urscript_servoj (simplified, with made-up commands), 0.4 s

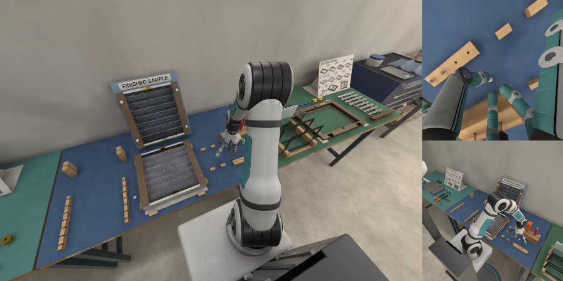R joints 23 30 116 1 34 -23, 495 -180 90, 0 1 -100, 100 0 0, 24, tips 0 -20 146, 112 -36 130, 12 16 146, -12 16 147, -111 -36 130. Torso joints 753. Base. Camera 13 155 846, 59 -26 -77, -40 -92 0
servoj([0.3989, 0.5270, 2.0220, 0.0149, 0.5920, -0.4068])
rq_move(216)
set_thumb([0.000, -0.020, 0.146])
set_index([0.112, -0.036, 0.130])
set_middle([0.012, 0.016, 0.146])
set_ring([-0.012, 0.016, 0.147])
set_little([-0.111, -0.036, 0.130])
set_torso([0.753])
set_base([0.000, 0.000, 0.0000])

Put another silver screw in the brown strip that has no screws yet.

servoj([0.5950, 0.5339, 2.0503, 0.0022, 0.5590, -0.5919])
set_index([0.114, -0.037, 0.128])
set_ring([-0.011, 0.016, 0.146])
set_little([-0.113, -0.036, 0.128])
